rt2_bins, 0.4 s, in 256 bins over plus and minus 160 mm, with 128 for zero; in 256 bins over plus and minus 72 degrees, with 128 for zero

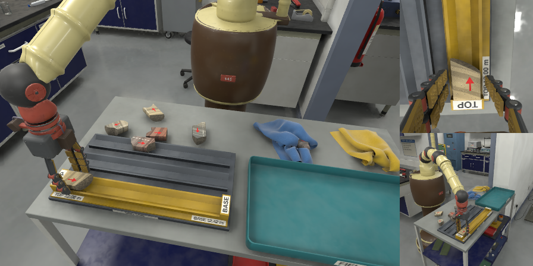R 760 -373 56, 0 0 -100, 100 -2 0, 63. Base. Camera 1110 5 583, -74 -9 -67, -15 99 3

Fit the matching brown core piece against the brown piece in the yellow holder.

0 125 129 152 128 128 127 134 128 128 128
